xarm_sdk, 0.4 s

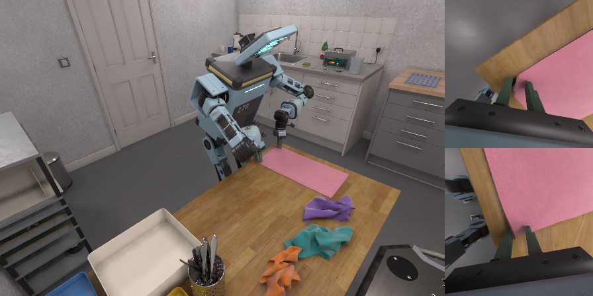R 224 -39 771, 30 2 -95, 95 3 30, 26. L 230 180 772, 9 -9 -99, 70 -70 12, 28. Base. Camera 941 -1040 1651, -60 58 -54, 71 70 -4
right.set_servo_cartesian([224.0, -39.4, 770.7, 162.3, -0.8, 92.1])
right.set_gripper_position(200)
left.set_servo_cartesian([229.7, 180.3, 771.7, 172.9, -0.2, 45.0])
left.set_gripper_position(215)
base.move(0.0, 0.0, 0.0)

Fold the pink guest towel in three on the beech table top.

right.set_servo_cartesian([208.5, -39.0, 771.7, 165.9, -0.6, 92.0])
left.set_servo_cartesian([218.3, 192.2, 770.9, 174.3, -0.2, 45.0])
base.move(0.0, 0.1, 0.0)
